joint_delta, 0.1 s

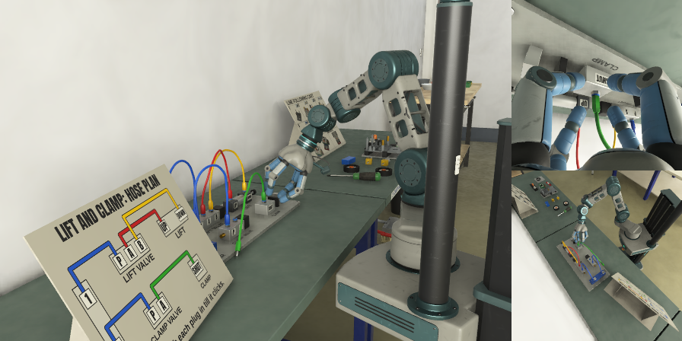R joints 58 -49 19 111 -37 31 -86, 576 -34 73, 28 47 -84, -25 88 41, 50, tips 0 -34 158, 32 0 157, 0 35 158, -35 0 158. Torso joints 543. Base. Camera -464 916 521, 74 -62 -26, -65 -76 -3

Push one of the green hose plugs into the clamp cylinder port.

R515501472514495519512507t500495500i506500500m500503500r497500500 B500500500
